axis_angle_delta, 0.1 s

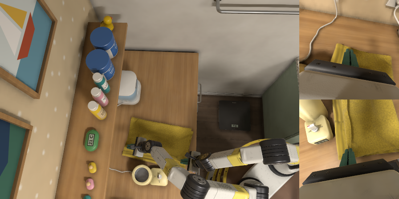R 455 301 922, 37 30 -88, 62 -78 -1, 2. L 739 492 922, 50 39 -77, 62 -79 0, 2. Camera 387 450 2526, 30 -15 -94, -64 -76 -8

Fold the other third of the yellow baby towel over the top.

right position: -0.2 0.3 -0.5; gripper: 0.0
left position: -0.3 0.2 -0.5; gripper: 0.0
